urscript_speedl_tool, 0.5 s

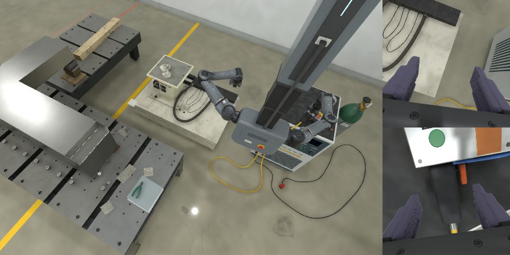R 1224 1538 1135, 10 99 8, 62 0 -78, 75. L 495 1405 1359, 16 84 52, 96 0 -30, 76. Base. Camera 1944, 5 85 52, 100 -6 0

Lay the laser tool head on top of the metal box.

speedl(in_tool([-0.022, -0.003, 0.028, 0.00, 0.00, 0.00]), a=5) # right
rq_move(52) # right
speedl(in_tool([0.000, 0.000, 0.000, 0.00, 0.00, 0.00]), a=5) # left
rq_move(50) # left
set_base([0.000, 0.000, 0.000])
